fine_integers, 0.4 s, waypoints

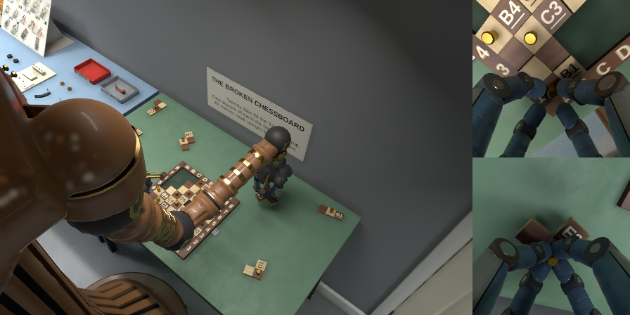R 656 -232 76, 1 0 -100, 46 89 0, 7, tips 0 -12 178, 14 0 178, 0 15 179, -13 0 178. L 321 111 54, 0 0 -100, -1 -100 0, 26, tips 0 23 179, 22 0 178, 0 -23 179, -22 0 179. Base. Camera -51 -607 1202, 51 39 -77, 63 -77 3
65590,-23209,7607,7411,30400,15,697,0,-1193,17828,1410,-49,17846,-32,1464,17877,-1268,20,17825,32111,11135,5364,-31404,101,-48,2570,0,2264,17864,2181,18,17835,11,-2265,17850,-2225,4,17880,0,0,0

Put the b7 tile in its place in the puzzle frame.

58788,-18514,7551,15994,27035,17,0,0,-5,17183,-315,-31,16815,59,-347,16817,344,26,16814,36125,12478,7159,-31399,600,-44,2661,0,2289,17810,2274,1,17802,11,-2324,17905,-2211,-32,17904,16,10,2
